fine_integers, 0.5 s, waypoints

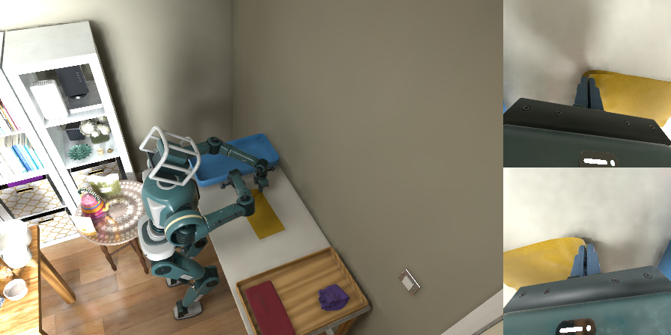R 434 119 802, 19 1 -98, -4 100 0, 3. L 566 124 801, 0 -5 -100, 4 -100 5, 2. Base. Camera -38 -1085 2451, 27 62 -73, 93 -36 4
43433,11918,80205,-613,29507,48,301,56572,12432,80056,30888,602,-11,192,0,0,0

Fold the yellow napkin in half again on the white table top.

43709,10094,82978,-600,29474,-59,0,56761,10568,82786,30892,603,-7,6,0,-12,-1
